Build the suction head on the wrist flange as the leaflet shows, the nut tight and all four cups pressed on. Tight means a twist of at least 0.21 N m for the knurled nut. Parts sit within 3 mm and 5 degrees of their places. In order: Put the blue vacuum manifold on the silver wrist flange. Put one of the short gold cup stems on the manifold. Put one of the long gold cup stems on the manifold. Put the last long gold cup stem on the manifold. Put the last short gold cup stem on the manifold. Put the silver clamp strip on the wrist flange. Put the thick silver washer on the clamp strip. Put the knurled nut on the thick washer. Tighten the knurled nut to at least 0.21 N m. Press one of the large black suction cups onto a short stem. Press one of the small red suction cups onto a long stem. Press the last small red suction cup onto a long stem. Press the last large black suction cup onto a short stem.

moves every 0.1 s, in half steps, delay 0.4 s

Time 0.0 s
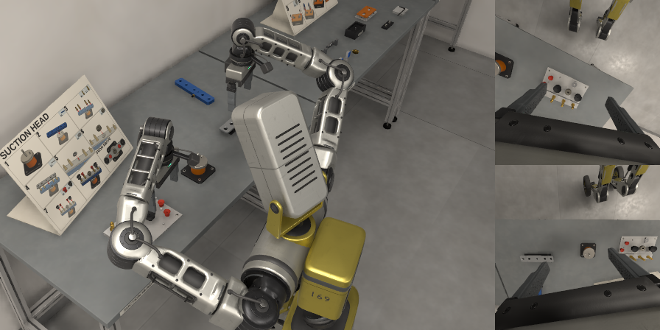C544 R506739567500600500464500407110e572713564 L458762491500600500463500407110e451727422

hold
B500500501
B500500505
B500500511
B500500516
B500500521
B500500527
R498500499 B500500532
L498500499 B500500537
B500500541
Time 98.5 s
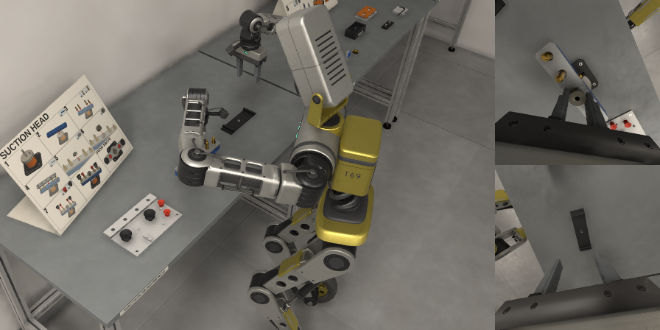C544 R513770639500600499419500558060e568744676 L475797570500600500502500400028e479743499

L499500504500610500500e499508502
L499500504500610500500e499508502
L499500504501610498500e500506500
L499500504503612500500e500506500
L501500506503612500500e499508502
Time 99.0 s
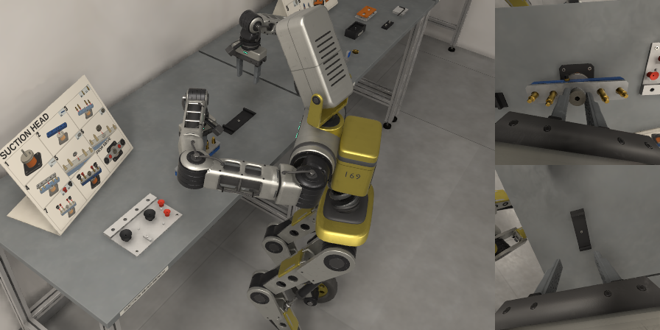C544 R513770639500600500419500558060e568744676 L475797570500600500422500437028e478745498

L501500506503610500500e499506502
L502502504501610498500e499508502
L502502504501610498500e500508500
L502502504501612498500e500506500
L502502504500612500500e500506500
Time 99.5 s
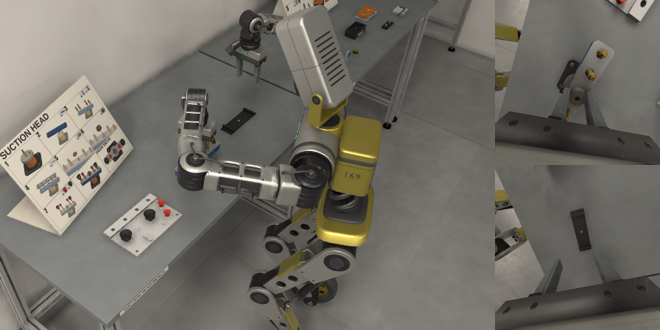C544 R513770639500600500419500558060e568744676 L474797570500600500409500542028e478747498

L504500505500610500500e500506500
L505500504501610498500e499508502
L505500504501612498500e500502500
L503500502501612498500
L504500501500610500500
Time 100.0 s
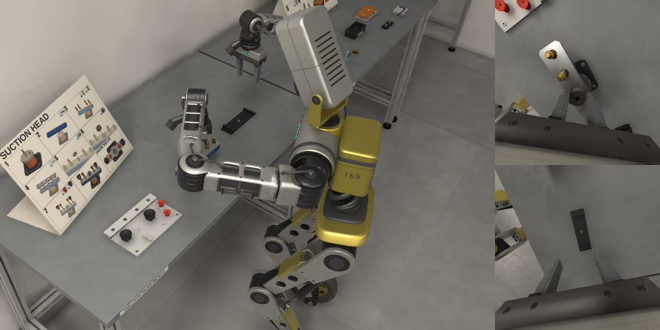C544 R513770639500600500419500558060e568744676 L474797570500600500488500599028e478748499

L504500501500610500500
L503500500500604500500
L503500500498566499500
L503500500498524499500
Le500494500
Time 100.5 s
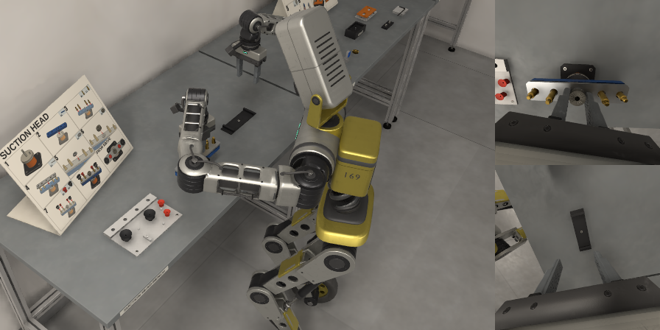C544 R513770639500600500419500558060e568744676 L474797571500600500578500562028e478749499

hold
hold
L503500500500500500514
L503500500500500500508
hold
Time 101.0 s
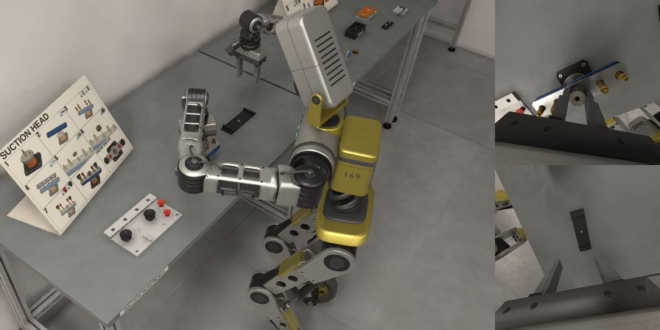C544 R513770639500600499419500558060e568744676 L474797571500600500596500528028e478750499

hold
L500500500500494500500
L498500499500458500500
L498500499500418500500
L498500499500398500500e500494500
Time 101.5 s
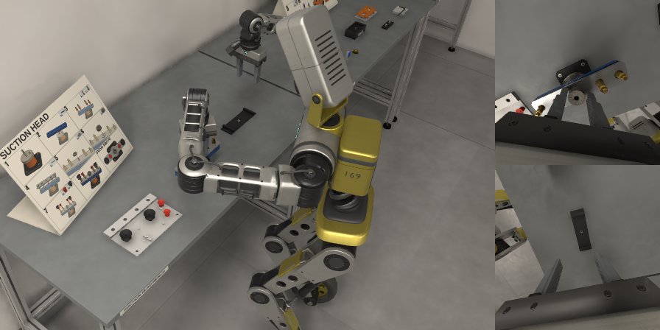C544 R513770639500600500419500558060e568744676 L475797570500600500596500528036e478750499

L500500500500394500500e501490498
L499500502500394500500
L499500502500396500500
L500498500500396500500
L501500498500394500500e500494497
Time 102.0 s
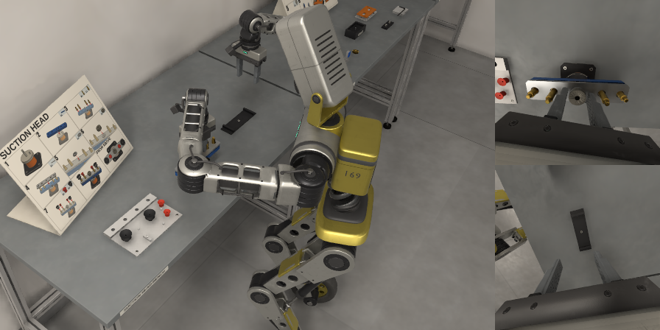C544 R513770639500600500419500558060e568744676 L475797570500600500564500577036e478750499

L500502500500394500500e501492496
L499502502500396500500e500496500
L500500503500396500500e500498500
L500498503500394500500e501492498
L500502500500394500500e501494498
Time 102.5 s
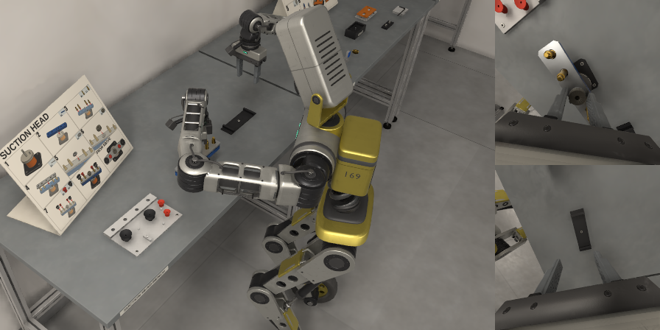C544 R513770639500600500419500558060e568744676 L474797570500600500471500596036e478748499

L500498500500394500500e501494498
L501498498500396500500e500494500
L500500500500396500500e500494500
L500500500500394500500e500494500
L502502501500394500500e501496498
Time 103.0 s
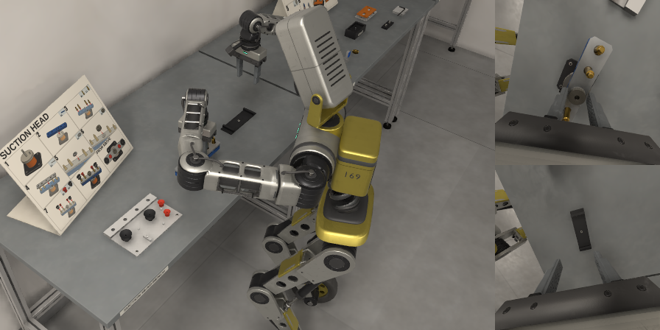C544 R513770639500600500419500558060e568744676 L474798571500600500405500530036e478747499

L502500501500396500500e501494498
L500500500500396500500e501494498
L500500500500394500500e501492498
L500500500500394500500e501492498
L500498500500396500500e501492498
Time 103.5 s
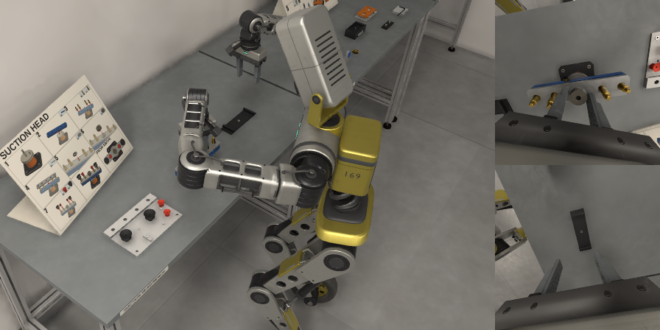C544 R513771639500600500419500558060e568744676 L475798571500600500416500445036e478745499

L500500500500396500500e501492498
L500500500500394500500e501492498
L500500500500394500500e501492498
L501500498500396500500e501492498
L501500498500398500500e501492498
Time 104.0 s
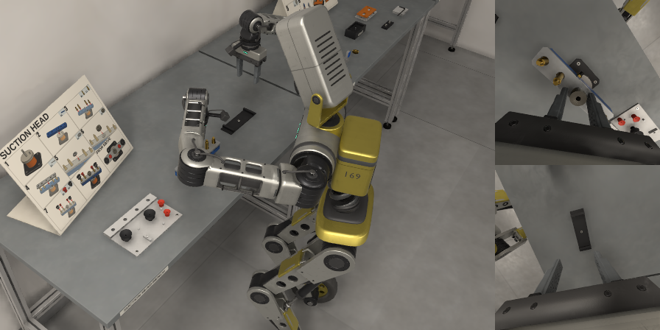C544 R513770639500600500419500558060e568744676 L475798571500600500508500400036e479743499

L498500499500414500500e501492498
L497500500502438501500
L500500500502466501500
L500500500500488500500
hold
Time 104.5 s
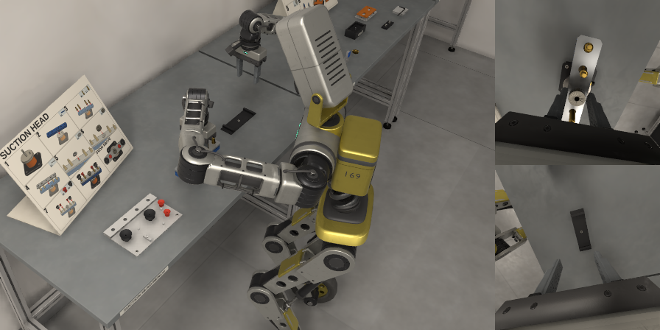C544 R513770639500600500419500558060e568744676 L475798570500600499586500449036e479741499

L500500500500502500485
hold
L500500500500500500500
hold
L500500500500508500491
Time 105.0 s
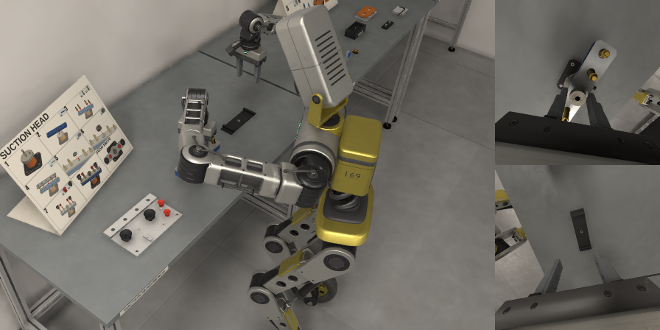C544 R513770639500600499419500558060e568744676 L474797571500600500595500469036e479740499

L500500500500546500500
L500500500500586500500
L500500500500604500500
L500500500500608500500e500504500
L499500502500610500500e500502500
L499500502500610500500e499506502
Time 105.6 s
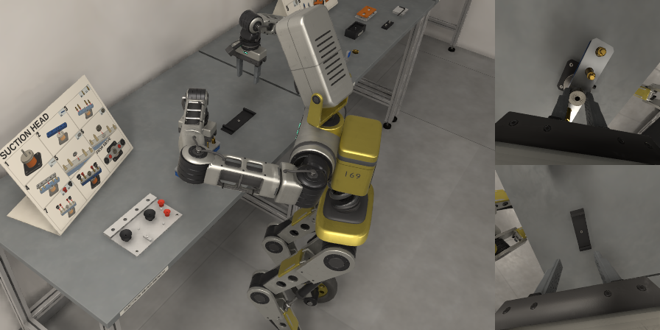C544 R513770639500600500419500558060e568744676 L475798571500600500589500455028e479741499

L499500502500608500500e499508502
L499498502500608500500e499508502
L499498502500610500500e499508502
L499498502500610500500e499506502
L500498503500610500500e500506500
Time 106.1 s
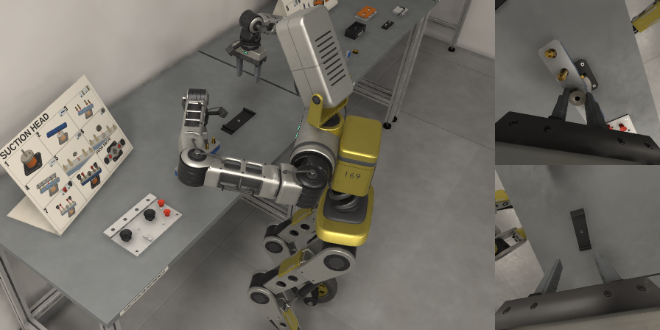C544 R513770639500600500419500558060e568744676 L475798570500600500511500401028e479743498

L500498503500610500500e500506500
L500498503500610500500e500506500
L500498503502610501500e499506502
L500498503502610501500e499506502
L500498503500610500500e499506502
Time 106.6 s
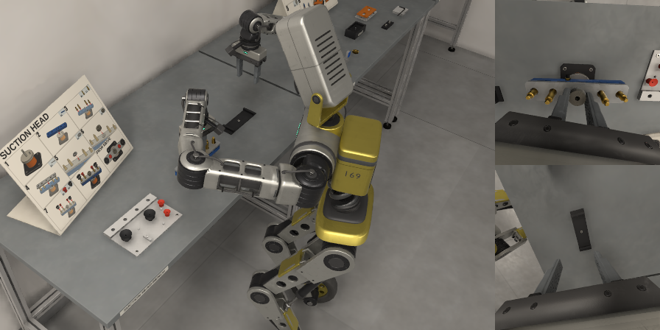C544 R513770639500600500419500558060e568744676 L475798570500600500422500438028e478745498

L500498503500610500500e500504500
L500498503500610500500e500504500
L500498503501608498500e500506500
L500498503501608498500e500504500
L500498503500610500500e500504500
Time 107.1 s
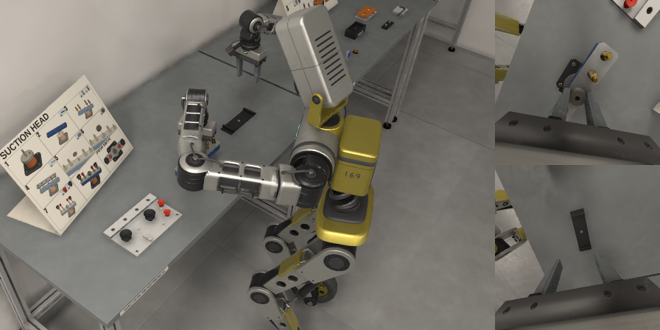C544 R513770639500600500419500558060e568744676 L474798570500600500406500534028e478747498

L500500503500610500500e500504500
L502500501500610500500e500504500
L502500501500610500500e500504500
L503500502500610500500e500504500
L503498502500610500500e500504500
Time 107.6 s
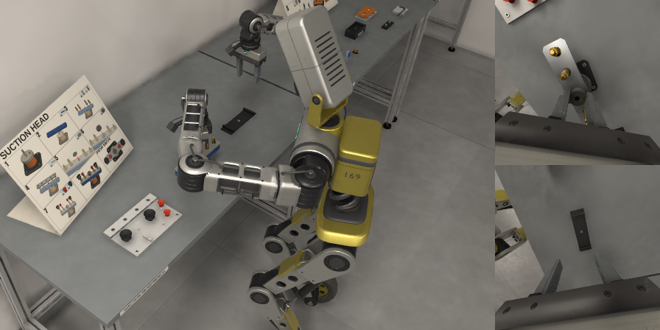C544 R513770639500600500419500558060e568744676 L474798570500600500479500598028e478748499

L502498501500610500500e499506502
L502498501500602500500e500502500
Re500498500 L502498501500564500500
L502498501500524500500
hold
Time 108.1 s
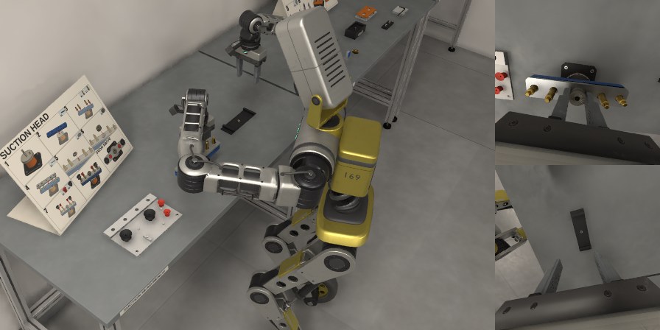C544 R513770639500600500419500558060e568745676 L474798570500600500572500569028e478749499

hold
L502498501500500500515
L502498501500500500508
hold
hold
